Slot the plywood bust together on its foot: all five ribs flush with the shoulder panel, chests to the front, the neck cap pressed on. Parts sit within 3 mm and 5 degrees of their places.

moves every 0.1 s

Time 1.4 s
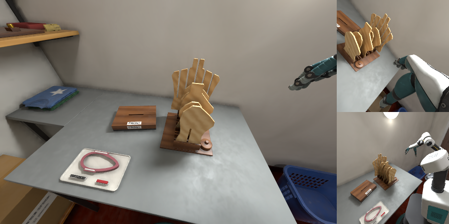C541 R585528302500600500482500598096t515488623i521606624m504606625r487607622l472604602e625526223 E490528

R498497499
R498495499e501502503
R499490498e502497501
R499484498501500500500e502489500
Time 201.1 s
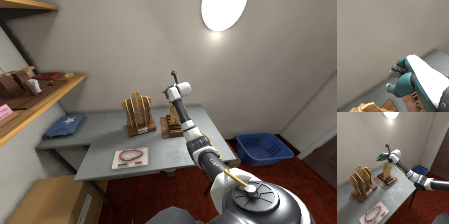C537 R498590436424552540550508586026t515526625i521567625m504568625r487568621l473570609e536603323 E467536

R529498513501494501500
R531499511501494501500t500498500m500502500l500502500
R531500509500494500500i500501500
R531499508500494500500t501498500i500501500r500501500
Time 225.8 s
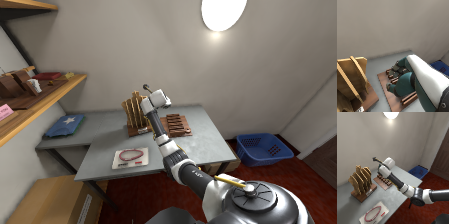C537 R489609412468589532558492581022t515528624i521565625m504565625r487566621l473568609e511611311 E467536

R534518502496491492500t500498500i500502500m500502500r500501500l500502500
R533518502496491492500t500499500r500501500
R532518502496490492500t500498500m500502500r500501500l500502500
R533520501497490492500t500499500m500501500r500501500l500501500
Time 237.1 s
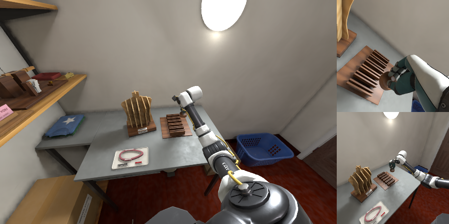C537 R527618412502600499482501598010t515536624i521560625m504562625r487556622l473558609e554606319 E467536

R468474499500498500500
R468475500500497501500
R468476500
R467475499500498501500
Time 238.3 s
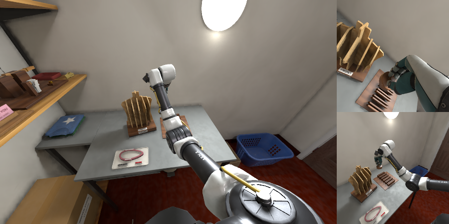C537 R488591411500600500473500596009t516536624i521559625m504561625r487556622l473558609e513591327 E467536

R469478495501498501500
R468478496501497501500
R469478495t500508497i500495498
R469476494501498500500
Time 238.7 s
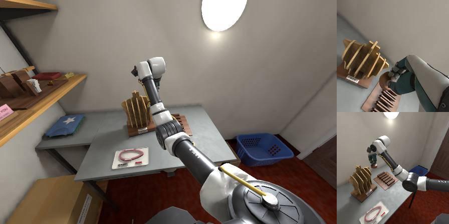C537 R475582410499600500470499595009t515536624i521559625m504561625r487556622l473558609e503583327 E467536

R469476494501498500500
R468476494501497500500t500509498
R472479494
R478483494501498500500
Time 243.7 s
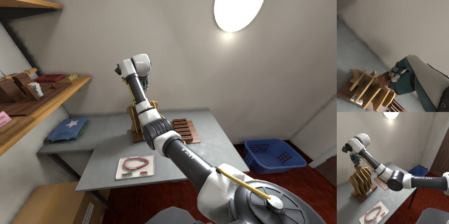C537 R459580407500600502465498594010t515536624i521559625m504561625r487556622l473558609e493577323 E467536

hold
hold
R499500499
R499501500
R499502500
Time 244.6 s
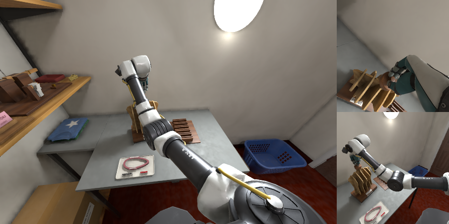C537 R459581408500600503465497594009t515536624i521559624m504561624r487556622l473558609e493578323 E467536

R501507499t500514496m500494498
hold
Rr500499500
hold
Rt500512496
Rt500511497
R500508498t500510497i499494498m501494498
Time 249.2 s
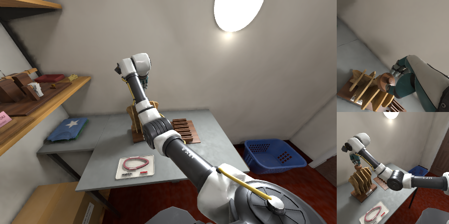C537 R459579407500600502465499594030t515525624i521570625m504569625r487569622l473572609e493577323 E467536

R503491498
R508485498500501501500t500499500m500501500r500501500
R513481497499502502500i500501500
R520479497499502503500t500496500i500504500m500504500r500504500l500504500
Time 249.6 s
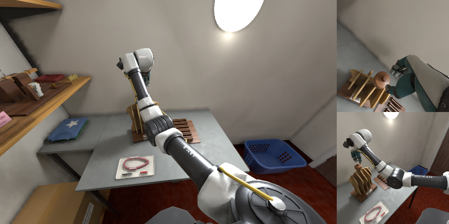C537 R463573406498600501467499594031t515524624i521570625m504570625r487570622l473572609e494575325 E467536

R526482497499502504500
R533488498499503505500t500496500i500504500m500504500r500504500l500504500
R536495498499504505500
R536501498498504505500t500498500l500502500
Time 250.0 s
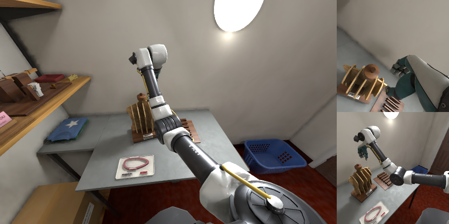C537 R477570406492600500471498596039t515520624i521574625m504574625r487575622l473576609e502577328 E467536

R535505497498503505500
R534508497498503505500i500501500m500501500r500501500
R535510497499504505500t500499500
R534511498499504504500
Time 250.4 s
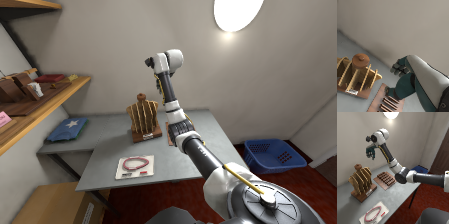C537 R491574406484599499477498597041t515519624i521575625m504575626r487576622l473577609e515585331 E467536

R534512499498503504500
R534513500498503505500t500499500i500501500r500501500l500501500
R534513499499504505500
R534513499499504505500m500501500
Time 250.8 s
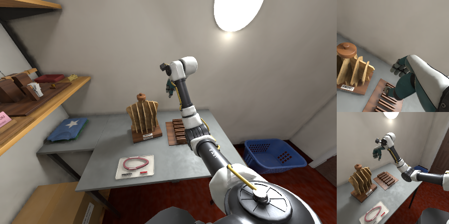C537 R503579406479598497481498598042t515518624i521576625m504575626r487576622l473578609e533591331 E467536

R534513500498503505500
R534514501498503505500t500499500
R534514501499504505500
R532514500499504505500i500501500r500501500l499501500
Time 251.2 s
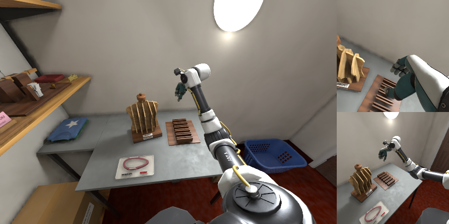C537 R517586407472596496486500599044t515518624i521576625m504576626r487576622l473578609e554594327 E467536

R529512499499503505500
R522509498499502503500
R515505497499502502500
R507502497
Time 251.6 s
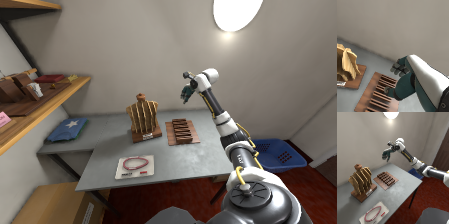C537 R526591407466594496490501599044t515517624i521577625m504576626r487577622l472579609e570592323 E467536

R503500498
hold
hold
R495501495501501501500t500499500m500501500l500501500
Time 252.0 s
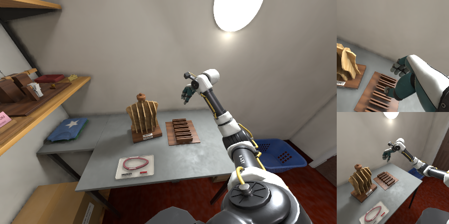C537 R527591406466594496490501599044t515517624i521577625m504576626r487577622l472579609e572591322 E467536

R489504490501502503500t500498500i500502500m500502500r500502500l500502500
R482507484500504504500
R477509481500505505500t500497500i500503500m500503500r500503500l500502500
R473511479501506505500
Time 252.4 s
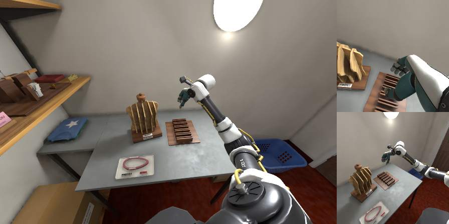C537 R519595401461592499496500600049t515515624i521579625m504579626r487580622l472581609e574595318 E467536

R472512479501506506500t500497500i500502500m500502500r500502500l500502500
R473512480501506506500
R474512481500506506500t500498500i500502500m500502500r500502500l500502500
R474513481500506506500l500502500
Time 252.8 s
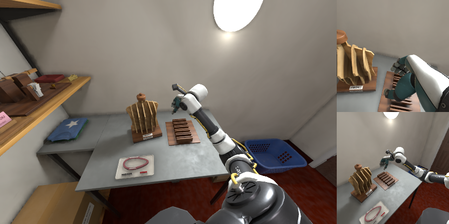C537 R510600394454589503504498600053t515513624i521581625m504581626r487581622l472583609e570604313 E467536

R474513480500506506500t500498500i500502500m500503500r500503500l500502500
R474512480501506505500
R472512479501506505500t500497500i500502500m500502500r500502500l500502500
R472512482501506506500i500502500
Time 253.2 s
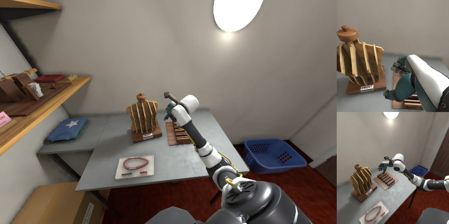C537 R497606385446584509514498599058t515510624i521583625m504583626r487584622l472586609e557617306 E467536

R472512486500506506500t500498500i500503500m500502500r500502500l500502500
R472513490500506505500i500502500
R472513492501506505500t500498500i500502500m500502500r500502500l500501500
R475512495501505505500
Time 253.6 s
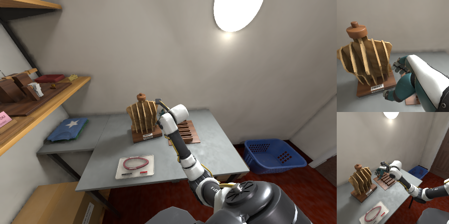C537 R486612382441579515523499597062t515508624i521586625m504585626r487586622l472588609e538627297 E467536

R478510498501504505500l500501500
R483506500500503503500
R488504500500503502500
R493501499
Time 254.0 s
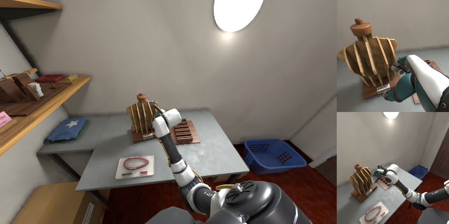C537 R480615382438577517527500596064t515508624i521586625m504586626r487586622l472589609e528629292 E467536

hold
hold
R500498499
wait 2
R498498502
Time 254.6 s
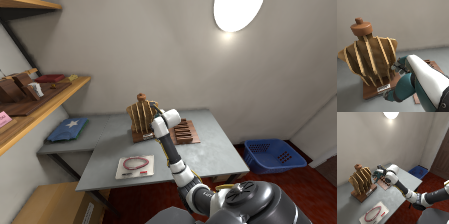C537 R479615383438577518527500596064t515508624i521586625m504586626r487586622l472589609e527629291 E467536

R496497506
R495497509
R494497509
R493497507
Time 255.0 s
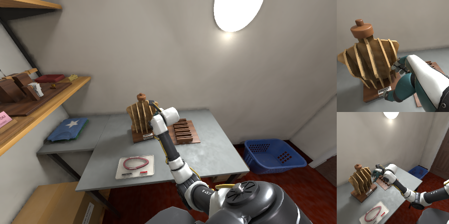C537 R478615386438577517527500596064t515508624i521586625m504586626r487586622l472589609e525627294 E467536

R493496505
R495497501
R496497498
R497498497
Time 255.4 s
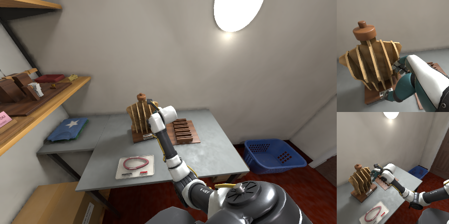C537 R476614387438577518527500596064t515508624i521586625m504586626r487586622l472589609e522626295 E467536

R497499497
R497499497
R497499498
hold
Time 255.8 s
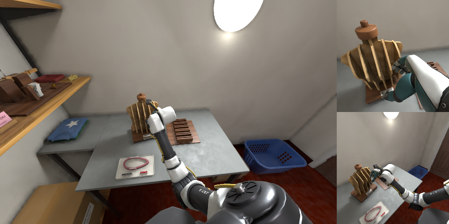C537 R475614387438577518527500596064t515508624i521586625m504586626r487586622l472589609e521626294 E467536

hold
hold
R501498497
R503498496
R507498494
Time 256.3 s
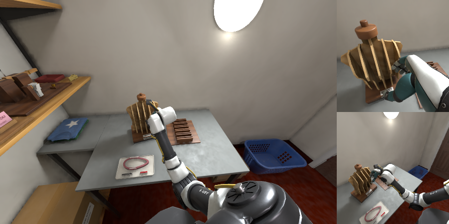C537 R475614386438577518527500596064t515508624i521586625m504586626r487586622l472589609e521627294 E467536

R511498494
R515498497
R517498502
R518497506
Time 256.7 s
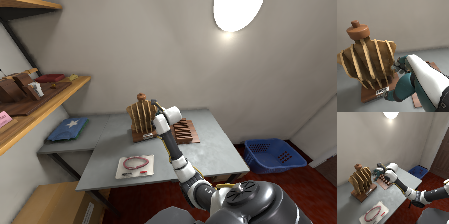C537 R482614387438577518527500596064t515508624i521586625m504586626r487586622l472589609e529627295 E467536

R516498509
R509498511
R502499513
R497499512
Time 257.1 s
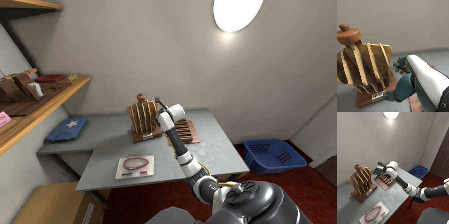C537 R485614392438577517527500596064t515508624i521586625m504586626r487586622l472589609e535625299 E467536

R496498510
R497497507
R498498504
hold
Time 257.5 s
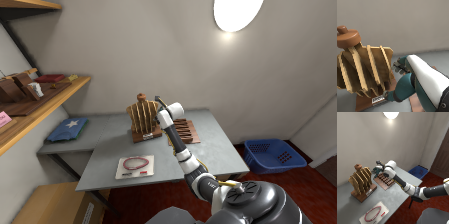C537 R484614395438577517527500596064t515508624i521586625m504586626r487586622l472589609e534624301 E467536

hold
hold
R498498498
R496498499
R496498499
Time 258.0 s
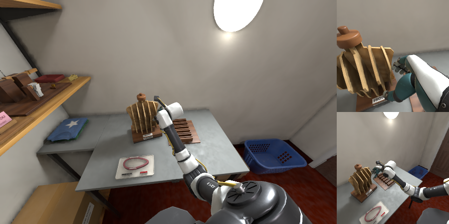C537 R483614395438577518527500596064t515508624i521586625m504586626r487586622l472589609e533624301 E467536

R496498498
hold
R498498498
R498498498
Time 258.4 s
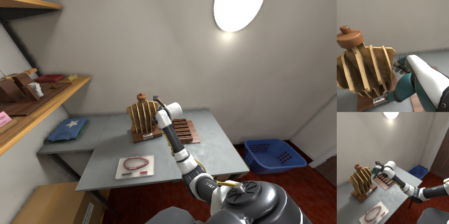C537 R482614395438577518527500596064t515508624i521586625m504586626r487586622l472589609e531624301 E467536

R498498498
hold
hold
R502498498
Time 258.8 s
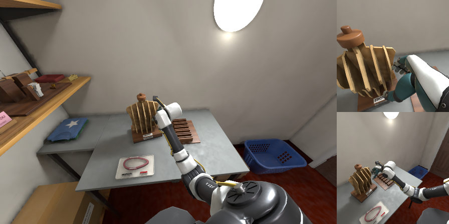C537 R482614395438577518527500596064t515508624i521586625m504586626r487586622l472589609e531624301 E467536

R505498498
R511498496
R516496494
R521491489
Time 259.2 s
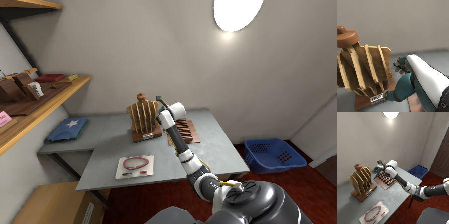C537 R487613393438577518527500596064t515508624i521586625m504586626r487586622l472589609e537624301 E467536

R523486485
R525485484
R525488485
R521490488
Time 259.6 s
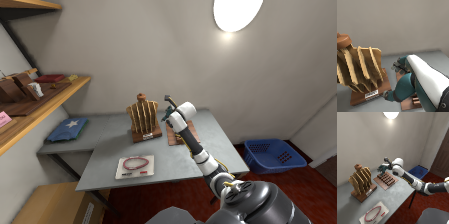C537 R497609387438577518528500596064t515508624i521586625m504586626r487586622l472589609e554622301 E467536

R515492491
R509494494
R505496496
R502497498
